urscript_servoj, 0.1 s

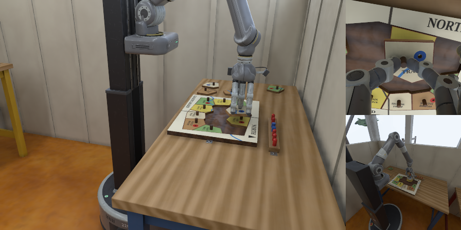R joints 7 43 -15 110 11 32 40, 537 -181 94, 0 -3 -100, 10 -99 3, 7, tips 0 -16 175, 30 95 176, 0 14 178, -30 95 177. Torso joints 916. Base. Camera 586 -1352 517, -27 88 -39, 96 29 1
servoj([0.1262, 0.7591, -0.2681, 1.9250, 0.1979, 0.5639, 0.7008])
rq_move(243)
set_thumb([0.000, -0.016, 0.175])
set_index([0.030, 0.095, 0.176])
set_middle([0.000, 0.014, 0.178])
set_ring([-0.030, 0.095, 0.177])
set_torso([0.916])
set_base([0.000, 0.000, 0.0000])

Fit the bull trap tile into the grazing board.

servoj([0.2159, 0.7859, -0.2660, 1.8623, 0.1722, 0.6044, 0.7039])
rq_move(255)
set_thumb([0.000, -0.006, 0.171])
set_middle([0.000, -0.003, 0.170])
set_ring([-0.030, 0.094, 0.177])
